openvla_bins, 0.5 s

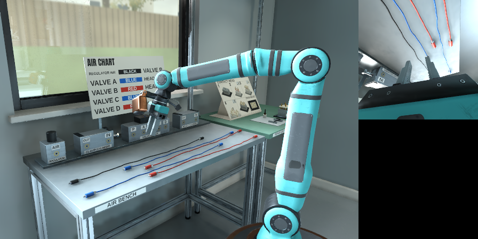R -121 51 1185, -30 95 8, 50 22 -84, 36. Camera 483, 1 -97 -25

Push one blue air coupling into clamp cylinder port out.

84 178 94 122 90 126 83
